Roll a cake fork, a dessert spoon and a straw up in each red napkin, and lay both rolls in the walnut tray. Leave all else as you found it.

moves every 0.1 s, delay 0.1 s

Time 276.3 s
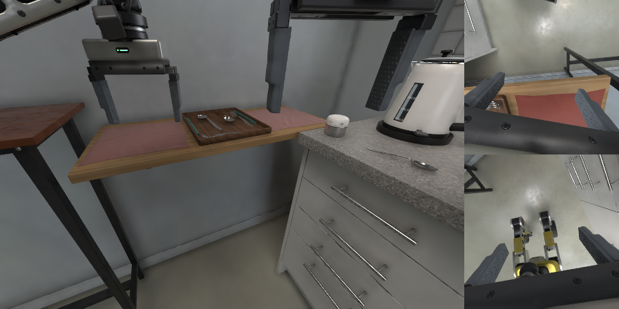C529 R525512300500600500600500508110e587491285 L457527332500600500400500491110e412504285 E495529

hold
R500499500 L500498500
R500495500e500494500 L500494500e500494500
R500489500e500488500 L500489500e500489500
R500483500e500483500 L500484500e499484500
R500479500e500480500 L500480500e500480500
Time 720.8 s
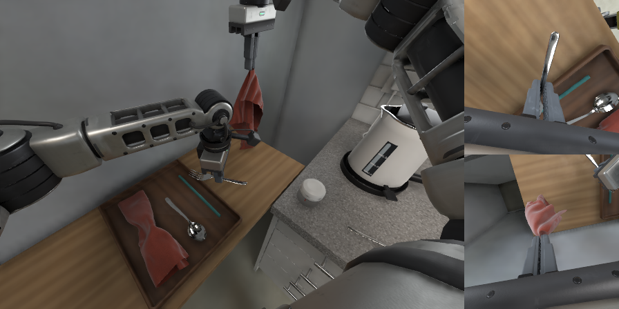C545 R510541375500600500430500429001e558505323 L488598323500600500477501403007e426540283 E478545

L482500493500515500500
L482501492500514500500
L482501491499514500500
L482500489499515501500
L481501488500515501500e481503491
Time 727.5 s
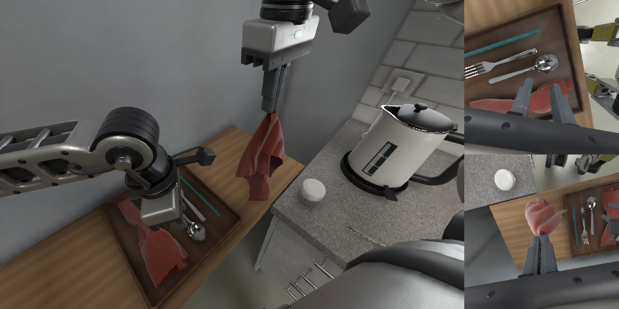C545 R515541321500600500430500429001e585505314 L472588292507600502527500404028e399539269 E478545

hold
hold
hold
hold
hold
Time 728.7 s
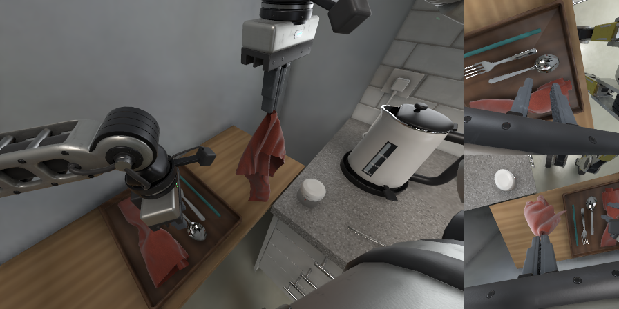C545 R515541321500600500430500429001e585505314 L472588292507600502527500404028e399539269 E478545

hold
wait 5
R498503501
R495507503
R492512506
R491515508500499500500
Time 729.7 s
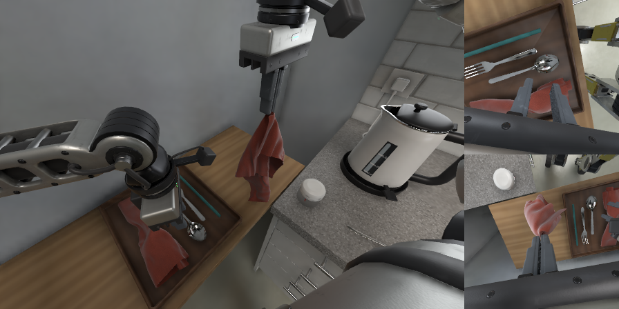C545 R514543322500600500430500429001e583505315 L472588292507600502527500404028e399539269 E478545

R490516511
R489517514
R487516516
R486515515e487501506
R486515515
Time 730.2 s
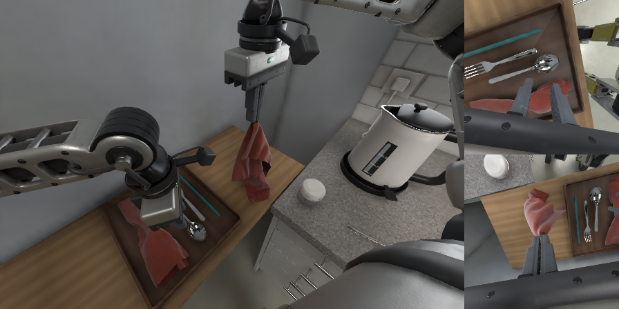C545 R508552329500600500430500428001e577508319 L472588292507600502527500404028e399539269 E478545

R486514515
R487516516
R487517516
R488517516
R490516516
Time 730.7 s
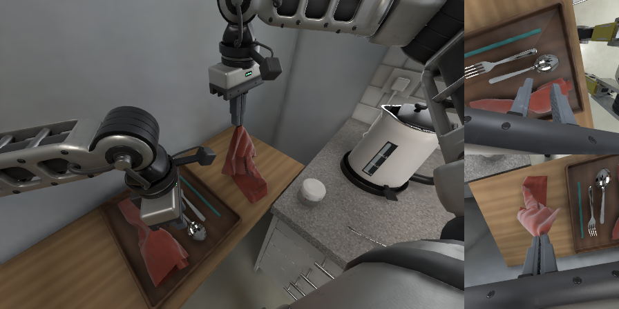C545 R500561338500600499431500428001e570511323 L472588292507600502527500404028e399538269 E478545

R491516516
R492517516
R493518518
R495517520
R497517521
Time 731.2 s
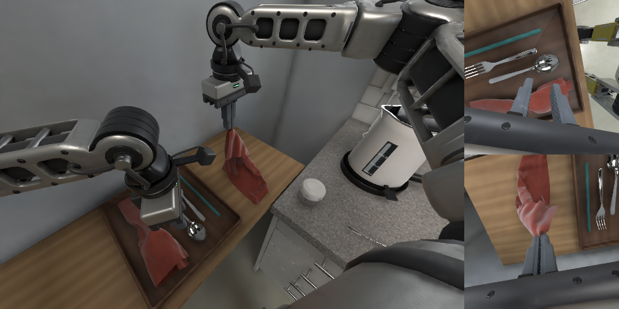C545 R496570347500600500431500428001e564515325 L472588292507600502527500404028e399538269 E478545

R499517521
R501517521
R502517520
R503517518
R505517516
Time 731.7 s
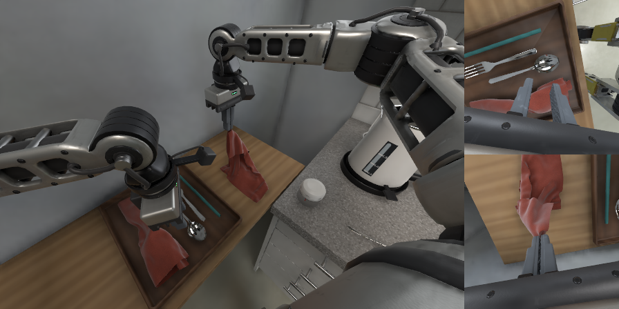C545 R496579358500600499430500428001e560521327 L472588292507600502527500404028e399538269 E478545

R507517515
R508517515
R509516515
R510516515
R510516516
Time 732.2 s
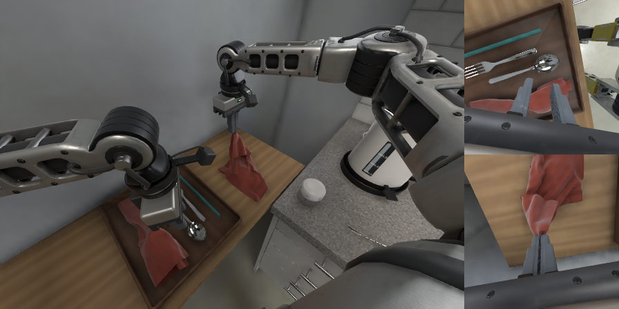C545 R500589367500600500430500428001e560526327 L472588292507600502527500404028e399538269 E478545

R511517516
R512516516
R514516516
R514514515
R512512513
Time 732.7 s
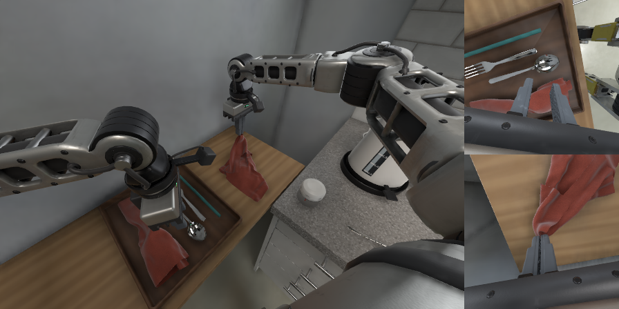C545 R507597375500600499430500428001e559531328 L472588292507600502527500404028e399538269 E478545

R509508510
R506505507
R503503503
R501501501
hold
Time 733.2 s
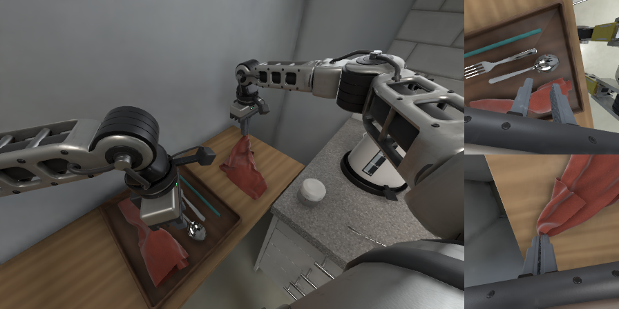C545 R510601379500600500431500428001e559532328 L472588292507600502527500404028e399538269 E478545

hold
hold
L503500502500498500500
L508500505500496500503
L514501509500494499500
L518502512500493499495
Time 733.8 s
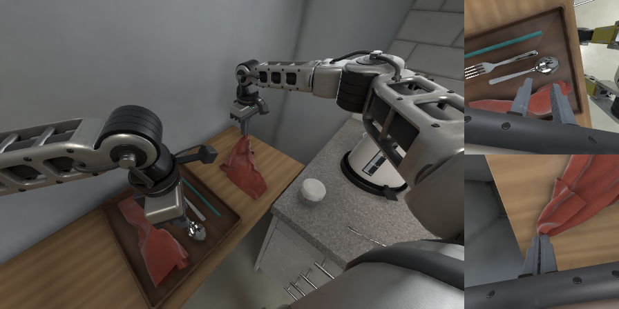C545 R510601379500600500430500428001e559532328 L474588293507600502531500405031e402539272 E478545

L522502514500491499500
L524502515500489499500
L525504516501489499500
L524506516501490499500
L524506515501490499500
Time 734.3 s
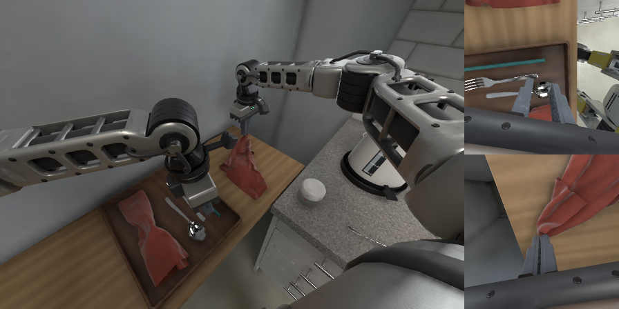C545 R510601379500600500430500428001e559532328 L487590301508600504548500412026e415540279 E478545

L524505515501489499497
L524505515501491499507
L524506515501493499500
L523508515501494499500
L523509514500494499500
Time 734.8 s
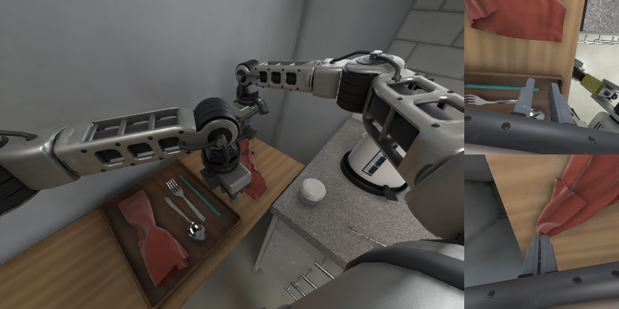C545 R510601379500600500430500428001e559532328 L500593310508599506562500421023e428542283 E478545

L523512513500494499500
L522514514501494500503
L520514513501495500500
L517512512501496499495
L512510509501497499500
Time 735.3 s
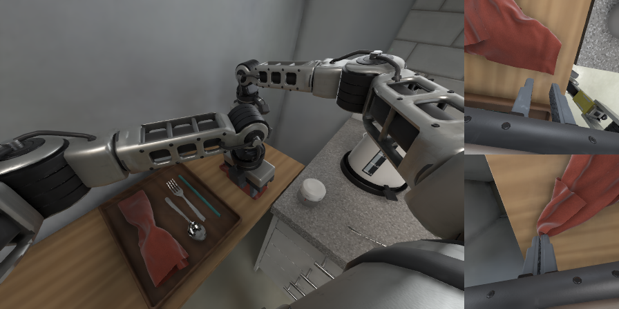C545 R510601379500600500430500428001e559532328 L511600317508599507570499428025e441545285 E478545

L508508506501498499500
L504505503
L501501501500499500500
L500500500
hold
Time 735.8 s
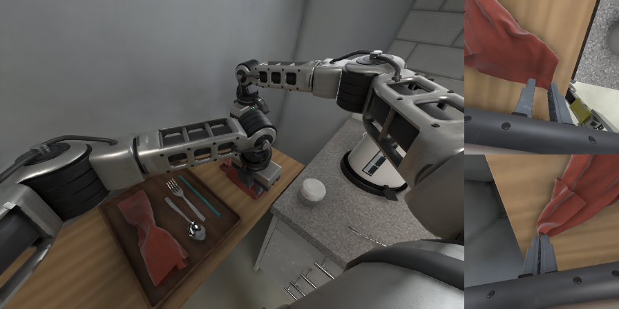C545 R510601379500600500430500428001e559532328 L514603319509599508572499430021e444546285 E478545

hold
L499504499
L498508498
L498512498
L499513498
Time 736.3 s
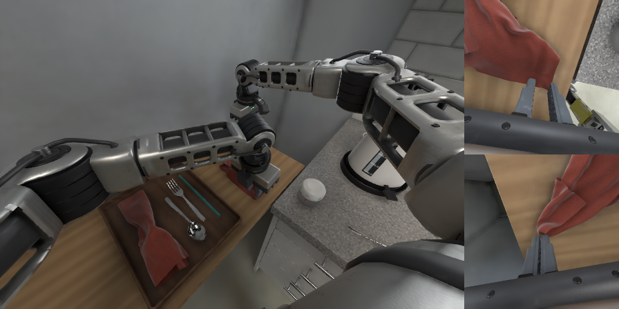C545 R510601379500600500430500428001e559532328 L514606319509599508572499430021e443547285 E478545

L499510498
L499507499
hold
hold
hold
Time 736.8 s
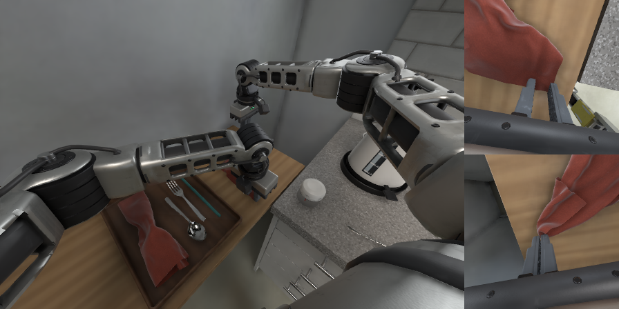C545 R510601379500600500430500428001e559532328 L514609318509599508572499430021e443549284 E478545

L500500501
L500502501
L501503500
L501503500
L500503500
L500504500
L500503500500500500496
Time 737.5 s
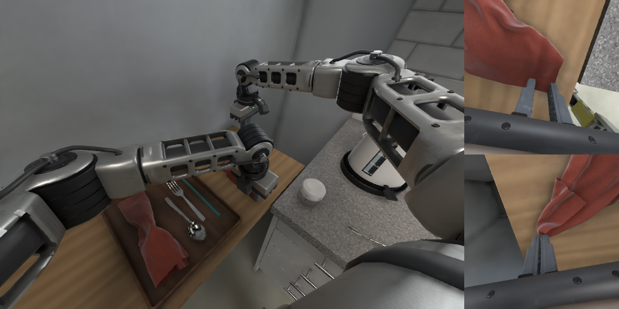C545 R510601379500600500430500428001e559532328 L514610319509599509572499430021e443549284 E478545

hold
L499503501
hold
L499503501500500500497
hold
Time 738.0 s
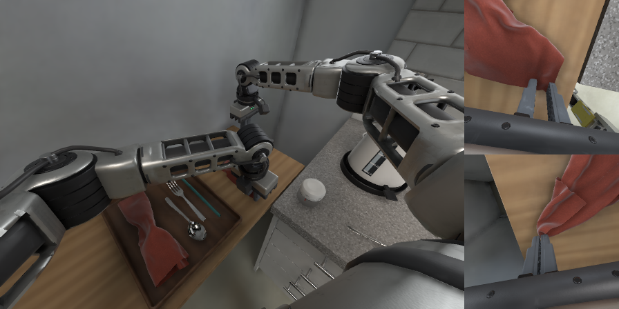C545 R510601379500600500430500428001e559532328 L514610319509599509572499430015e443549284 E478545

L499503501
hold
L499503501500500500497
L498503501
L498503501
hold
L498504501500500501497
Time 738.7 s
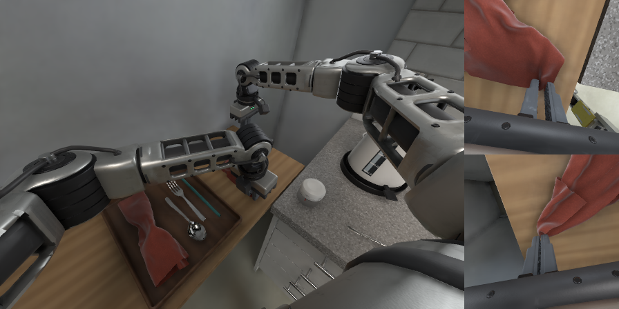C545 R510601379500600500430500428001e559532328 L514610319510599509571499430012e443549284 E478545

L498503502
hold
hold
L498503501500499500497
L497503502
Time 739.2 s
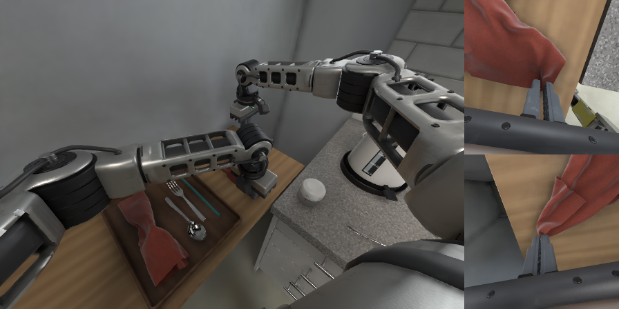C545 R510601379500600500430500428001e559532328 L513610319509599508571500430002e443549284 E478545

L497503502500500500505
hold
L498504501500500501495
hold
L498503501
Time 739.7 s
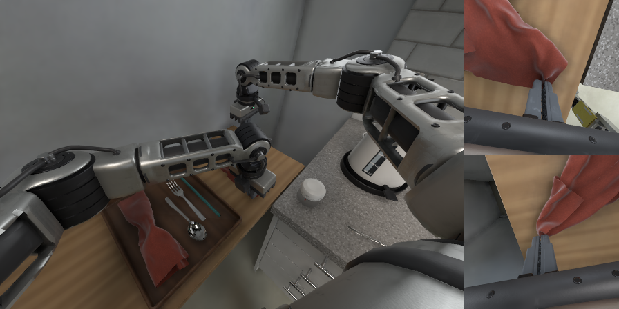C545 R510601380500600500430500428001e559532328 L513610320509599509571499430002e443549284 E478545

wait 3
L499499500
L498498500
L499496498
L499493496
L500491495
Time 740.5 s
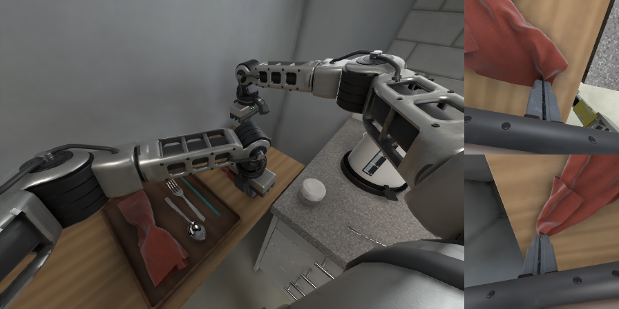C545 R510601379500600500430500428001e559532328 L512609319509599509572500430002e442548284 E478545

L501491494
L500491492
L499491491
L498493491
L499496491
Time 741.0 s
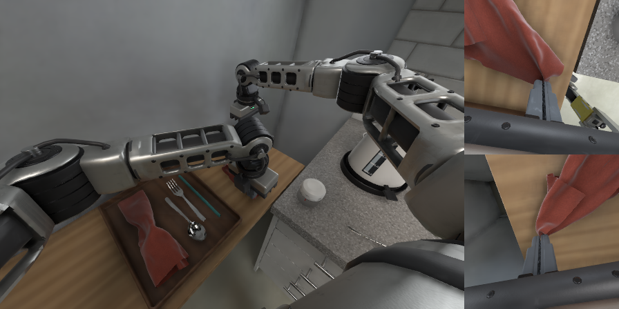C545 R510601379500600500430500428001e559532328 L512604315509599509572500430002e440546285 E478545

L499497492
L499498493
L500499496
hold
R500500500
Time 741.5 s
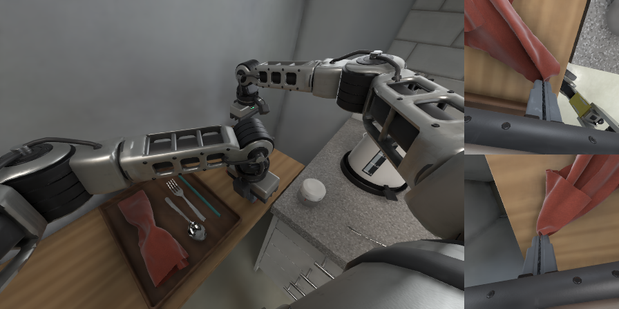C545 R510601379500600500430500428001e559532328 L512602312509599509572500430002e438546284 E478545

hold
R500501500500500500514
R500504500501501500511
R499507500501500500513 L499500500
R498502499500495500500 L499500500501500501500
R497494498500489500500
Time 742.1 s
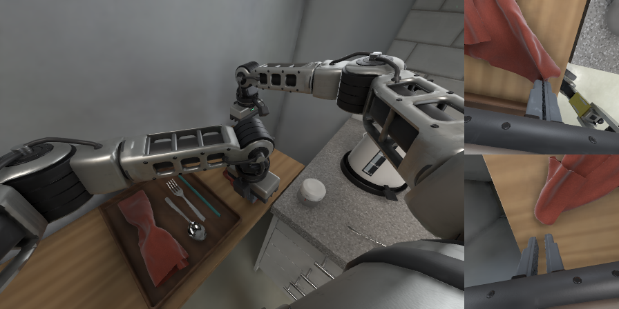C545 R510603379500600500431500428025e559533328 L512602312508599509572500430002e438546285 E478545

R498489496499485500500
R498488495499483499500 L500499499501499501500
R497489494499483499500
R496490494499483500500 L500500500501500501500
R497491493499483500504
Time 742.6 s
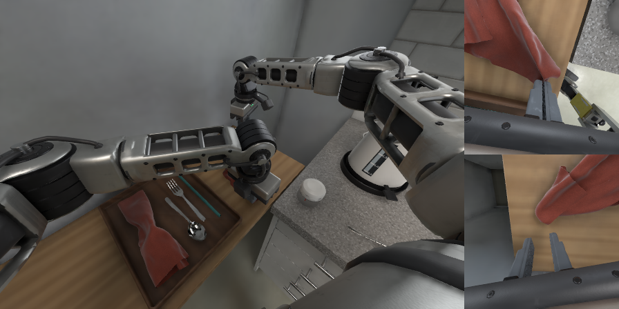C545 R509597377501600499455500411026e559530328 L512602312507599510572502431002e439545285 E478545

R498491493499484499500 L500500500501500501500
R497492492499484499500 L500500499501500501500
R497493492498483500500 L500500499501500501500
R497494492498483500500 L500500500501500501500
R497495492499484499500
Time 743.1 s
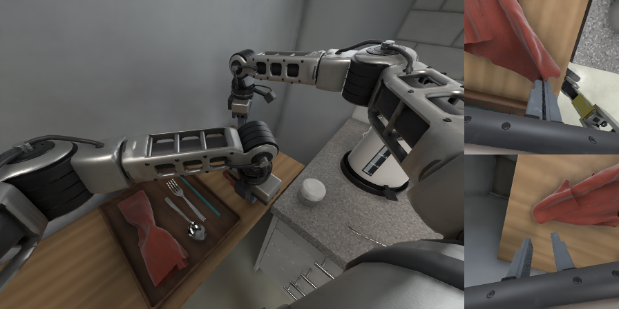C545 R507593373502600497485498401030e560528328 L512602311505599512572505431002e439545285 E478545

R497497491499483499503 L500500500501500501500
R497498491499483500500 L500500499
R498499491498484501497 L500500499501500501500
R498500491498484501500 L500500499501500501500
R497501490497483501500 L500500500501500501500
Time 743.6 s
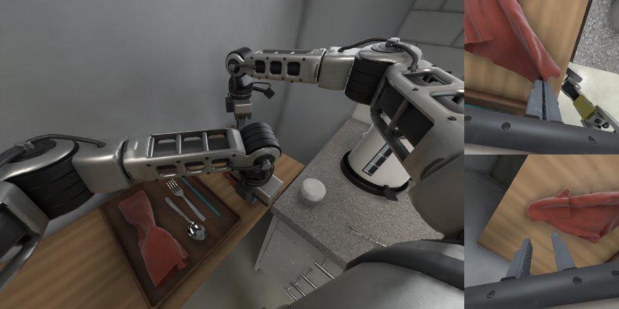C545 R506591368503600496517495402028e562528327 L512602311503599514572507431002e440544285 E478545

R496501490497483501500 L500500500501500501500
R496501490497484501500
R496500489497484501500 L500500500501500501500
R496500489498484501500
R496500488498483501500 L500500500501500501500
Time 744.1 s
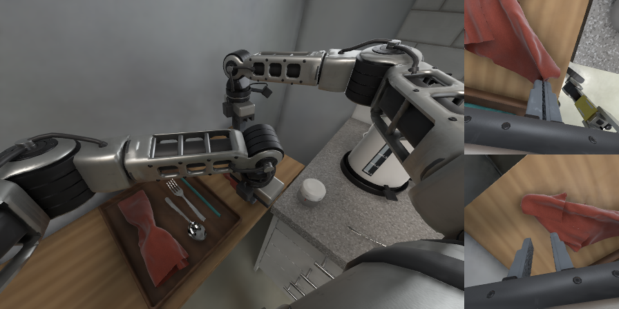C545 R503591362503600492547491412028e562529327 L512602311502599515572509431002e441544285 E478545

R496501488497483501500
R496502488497484501500 L500500499501500501500
R496502488497484500500
R496501488497483500500e497497500 L500500499501500501500
R496502487498483501500
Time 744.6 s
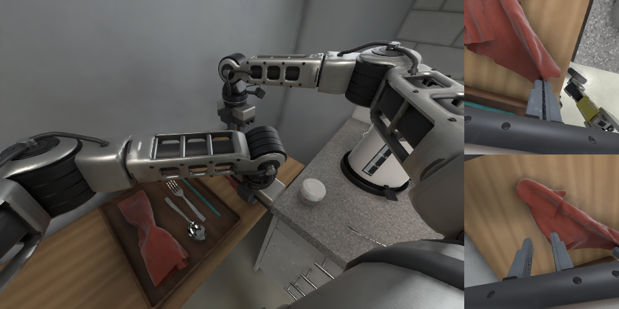C545 R501592355505599488572488432028e561529327 L511602311500599517572512431002e441544285 E478545

R496502487498484501500 L501500500501500501500
R497502488497485501500
R497502489497487501500 L500500500501500501500
R498503492498490501500
R499502494499493500500
